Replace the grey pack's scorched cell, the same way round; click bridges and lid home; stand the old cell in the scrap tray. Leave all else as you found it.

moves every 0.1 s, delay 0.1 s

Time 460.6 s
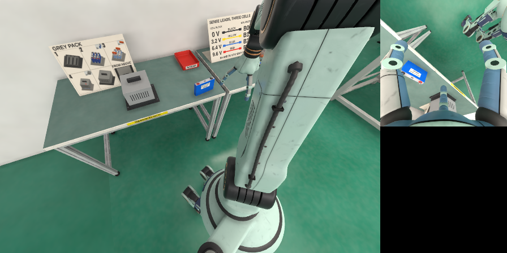C558 R561606371500600500426500433142t500418647i571541647m429541647e534511294

hold
B503500499
B509498495
B518496491
B528495486
B537493482
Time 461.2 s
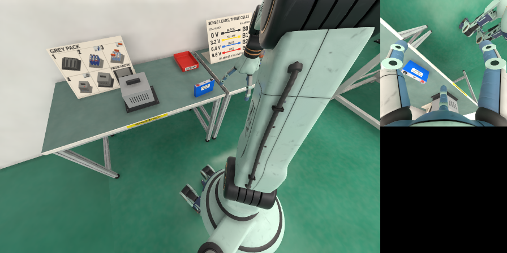C557 R561606371500600501426500433142t500418647i571541647m429541647e534511293

B544491479
B551490476
B557489472
B560488470
B564487468
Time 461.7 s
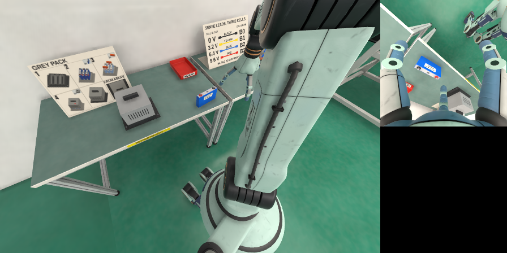C557 R561606371500600501426500433142t500418647i571541647m429541647e536511291

B566486468
B567486467
B566486467
B564487468
B562488469
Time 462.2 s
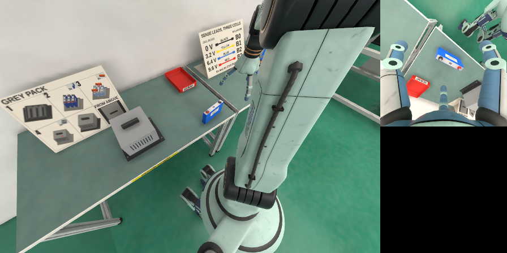C558 R561606371500600500426500433142t500418647i571541647m429541647e536511291

B557488472
B553489474
B546491477
B540493480
B531494485
